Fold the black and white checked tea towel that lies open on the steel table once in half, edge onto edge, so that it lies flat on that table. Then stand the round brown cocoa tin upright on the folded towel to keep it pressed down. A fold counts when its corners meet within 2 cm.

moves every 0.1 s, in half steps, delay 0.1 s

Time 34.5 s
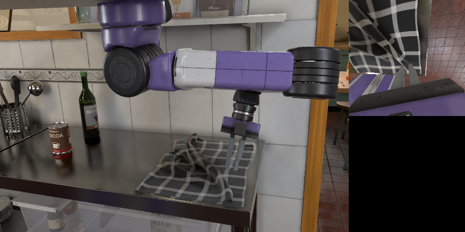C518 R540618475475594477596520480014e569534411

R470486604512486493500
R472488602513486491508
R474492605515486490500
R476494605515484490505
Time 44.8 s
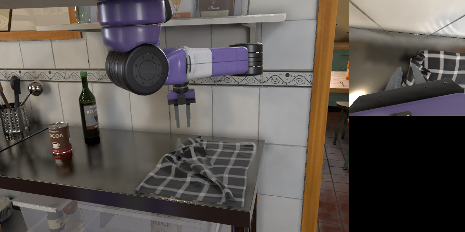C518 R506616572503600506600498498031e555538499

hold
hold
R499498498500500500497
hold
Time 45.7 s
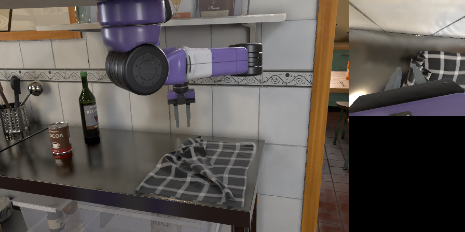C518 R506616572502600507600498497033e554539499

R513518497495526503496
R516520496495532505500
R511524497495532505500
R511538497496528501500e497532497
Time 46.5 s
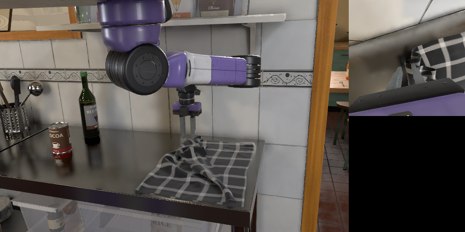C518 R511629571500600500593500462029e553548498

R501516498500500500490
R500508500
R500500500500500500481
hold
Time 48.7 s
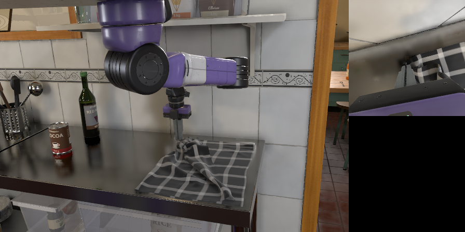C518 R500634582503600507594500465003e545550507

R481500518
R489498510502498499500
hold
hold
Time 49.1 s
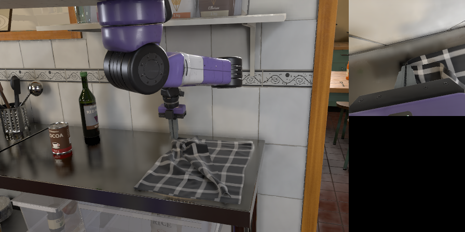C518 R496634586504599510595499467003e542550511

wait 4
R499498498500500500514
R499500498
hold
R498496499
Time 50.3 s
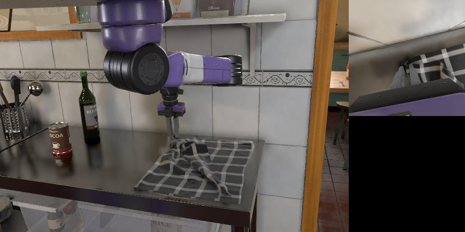C518 R495631586504599510595499468017e542548511

R536442466501494504505
R562466448500486508500
R579484438499482512500
R584490436499484510500
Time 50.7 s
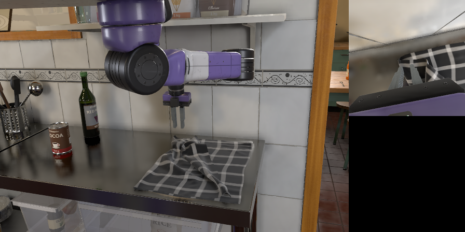C518 R503619579501599511596502472022e551543502

R584494436499484510500
R581496437499484510504e548512407
R579496436500484508500
R574494441500486508500
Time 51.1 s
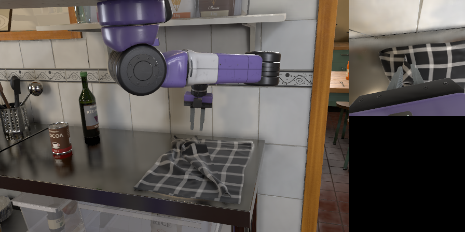C518 R521618565491599510598510485026e564544481

R558494455500490506500
R536496473499494504500
R516498486
hold
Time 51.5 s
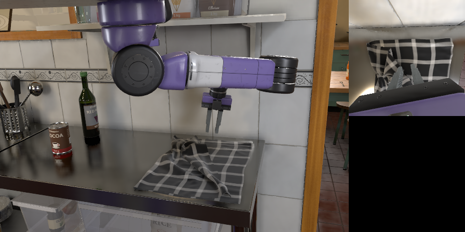C518 R534617555485598510599516493026e569545467

hold
R498496499500498500500
hold
R498498499500500500500
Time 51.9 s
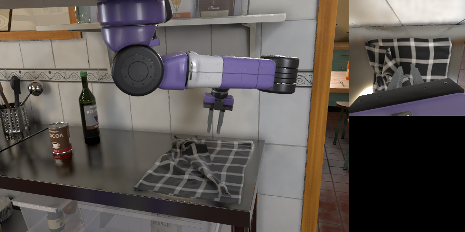C518 R535617555485598509599516494026e569545467

R498498499500502500500
R498498499499506498500
R496498499497510497500
R492500498493518494500
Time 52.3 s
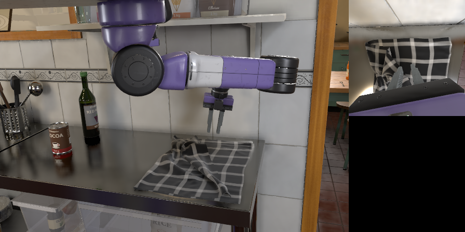C518 R535617555486599509599515492026e569544467

R492500498492526492504
R490500499490530491500
R490500499490532491500
R490502497490534491500
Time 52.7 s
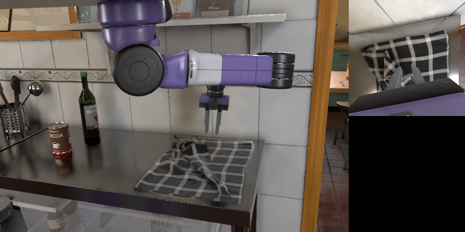C518 R534618555491599506597510477030e568542472

R488502497490532491500
R488500497488532491500
R488500497488532491500
R488500497490532491503e485502531
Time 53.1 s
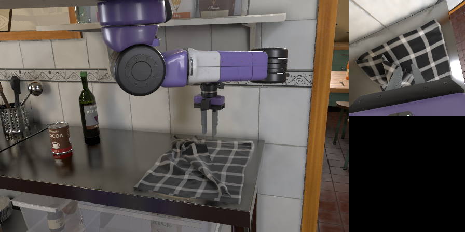C518 R531619555499600499588500453030e566540479

R488500497490532491500
R488500497490532491500
R488500497490532491496
R488500497490532491500
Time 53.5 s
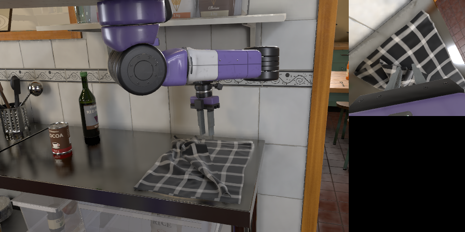C518 R529620554505599489571489430033e562540486

R488500497490530491500
R488500497488530491500
R489500495489532489500
R491502495490532489500
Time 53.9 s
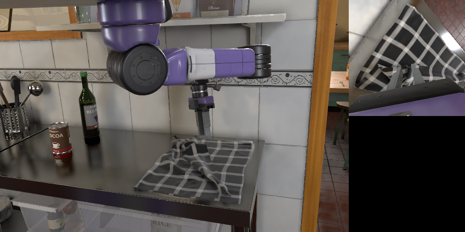C518 R527620554508598480554479418029e558540493

R491504494490532491504
R490512491491528494500
R488522491493522494500
R493534486495512497497
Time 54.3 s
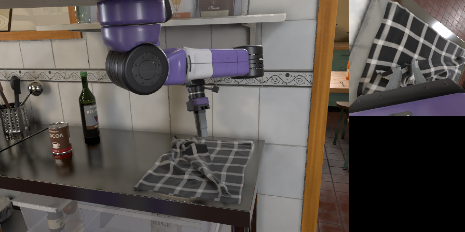C518 R524622553508595469528468409033e555541498

R498540483
R502534486
R503522490502500501490
R502510494
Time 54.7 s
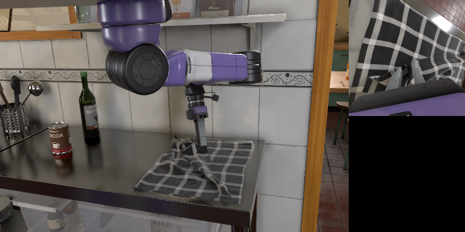C518 R523630550508594466522465409030e554545498

R503500497501500498490
R501498498
R498496499500500500495
R499496498500500500495
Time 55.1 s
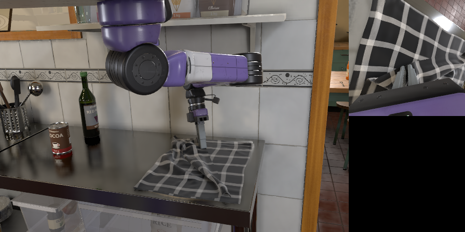C518 R524632550509594467522466409010e554546498

R501496498
hold
hold
hold
R501490496506502502500
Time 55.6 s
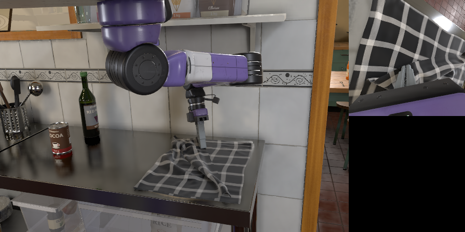C518 R524632550509594467522466409002e554546498

R505482495510504503500
R510468492517508505500
R510456492523512508500
R517452490527514509500e543492425
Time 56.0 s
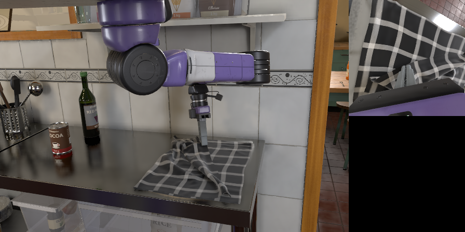C518 R526627549505597476518476405002e558544492

R522454489529514508500
R526460488529514506500
R532464490528516503500
R536472491529516502500
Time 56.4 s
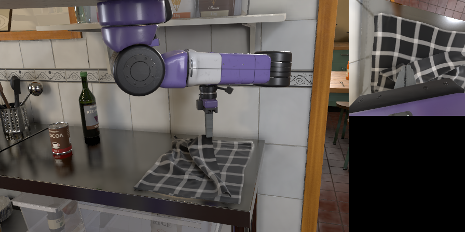C518 R531618547499600498508498400002e568542474

R540478490531514500500
R540480490531514500500
R542478491529514500500
R542478491527514499500
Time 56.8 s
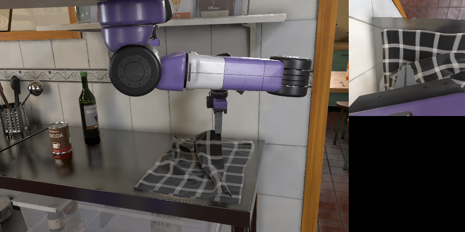C518 R539614545499598518498518402002e572544454

R538480490527512499500
R529484491521510499500
R518490495513506499500
R507494498506502500500
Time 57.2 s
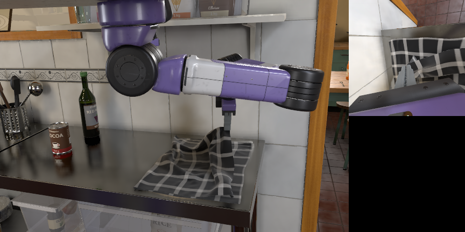C518 R548610543502593538489538408002e572547437

hold
hold
hold
hold
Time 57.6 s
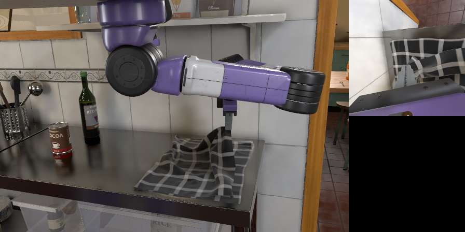C518 R548609543503592539489539409002e572548435

hold
R498500501
hold
hold
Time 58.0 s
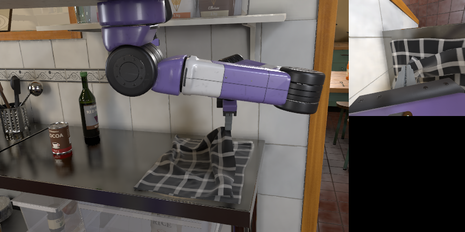C518 R548610543503592539489539409002e572548435

hold
hold
hold
hold
hold
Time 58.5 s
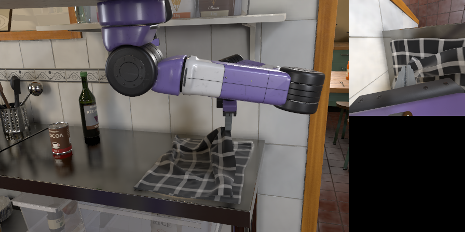C518 R548610543503592539489539409002e572548435

hold
hold
hold
hold
hold
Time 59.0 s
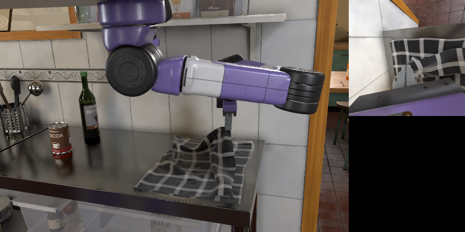C518 R548610543503592539489539409002e572548435

hold
hold
hold
hold
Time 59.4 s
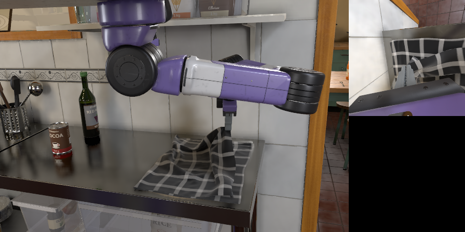C518 R548610543503592539489539409002e572548435

hold
hold
hold
hold
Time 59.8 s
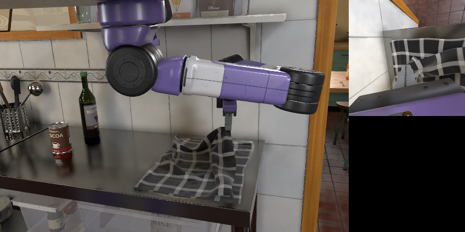C518 R548610543503592539489539409002e572548435

hold
hold
hold
hold
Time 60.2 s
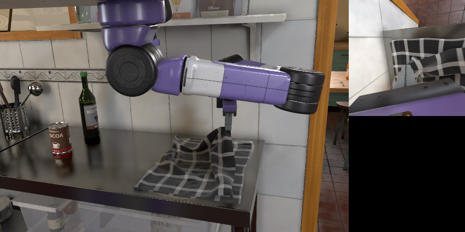C518 R548610543503592539489539409002e572548435

hold
hold
hold
hold
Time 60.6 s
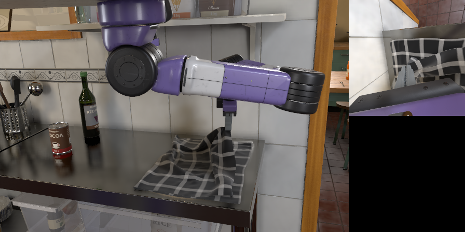C518 R548610543503592539489539409002e572548435

hold
hold
hold
hold
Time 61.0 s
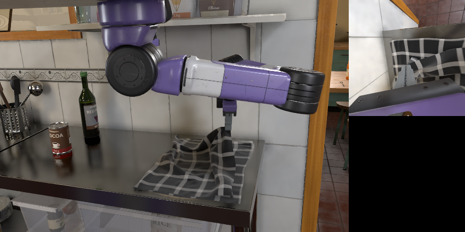C518 R548610543503592539489539409002e572548435

hold
hold
hold
hold
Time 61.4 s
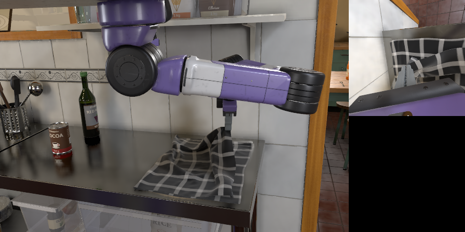C518 R548610543503592539489539409002e572548435

hold
hold
hold
hold
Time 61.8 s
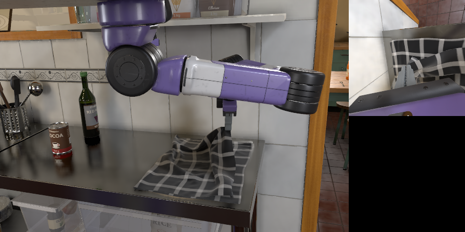C518 R548610543503592539489539409002e572548435

hold
hold
hold
hold
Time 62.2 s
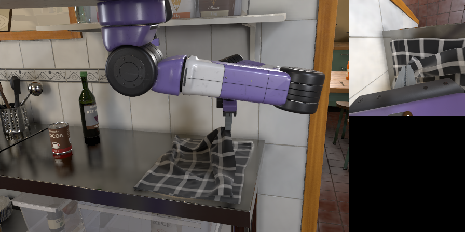C518 R548610543503592539489539409002e572548435

hold
hold
hold
hold
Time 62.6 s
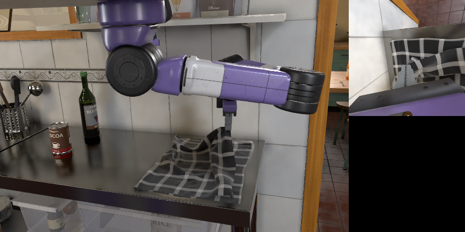C518 R548610543503592539489539409002e572548435

hold
hold
hold
hold
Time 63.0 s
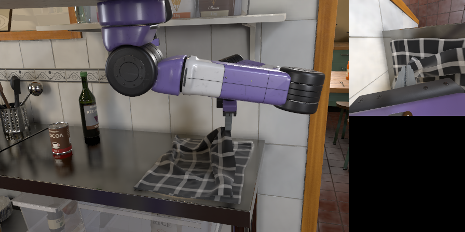C518 R548610543503592539489539409002e572548435

hold
R510498503496504501500
R523498508492508500500
R538498514487514501500
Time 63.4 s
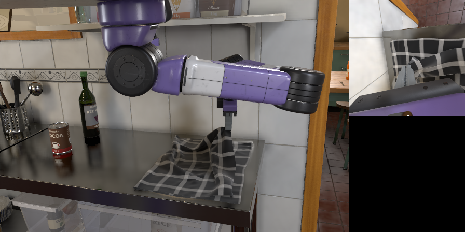C518 R549610543503593538488538408002e572548436

R544502512484516500500
R527512491488510499500
R504522468
R494530459500502500500
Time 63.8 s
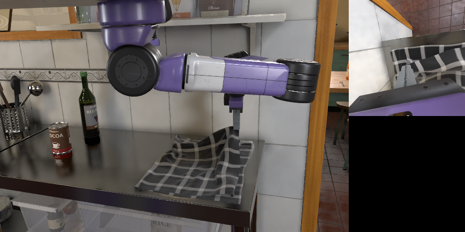C518 R557612544506596528479528406002e573544443

R490534460
R489538464e492532467
R488542468
R491544473
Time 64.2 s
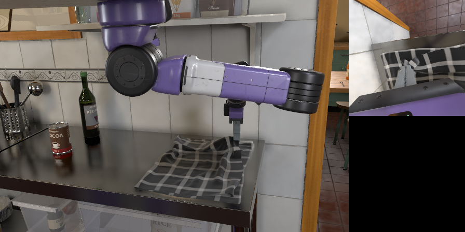C518 R555620536506596528478528407002e572550435

R494542478
R495536482
R495526488500500500516
R498512493
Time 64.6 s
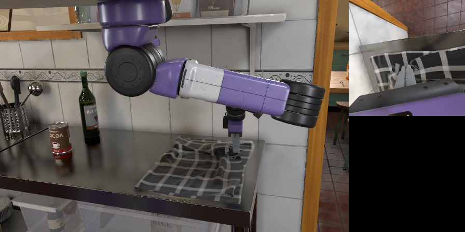C518 R554629531506596528478528407002e570555430

R499502496
R497498495
R497494495
R499480496
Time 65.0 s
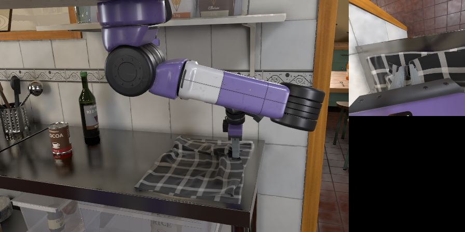C518 R553631530506596528478528407018e570557429

R499462496
R497440497
R496426501498496499504
R499444512492486498500
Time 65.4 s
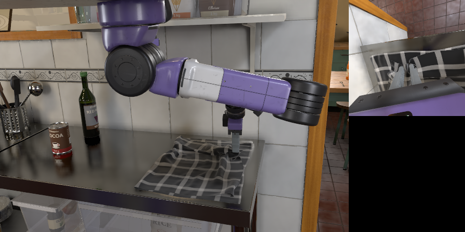C518 R553626529506596528478528407018e571552428

R501470525486474498500
R505486536482470497500e509470575
R507490543482468497500e505474582
R507492543482468497500e500480579
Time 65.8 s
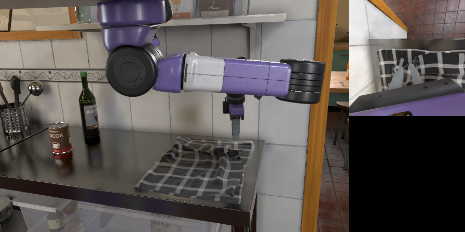C518 R553616533504598521492522403022e573543439

R506492539484470498500e496478576
R504494530488478497500e496486555
R503494519492486498500e496490538
R502496509
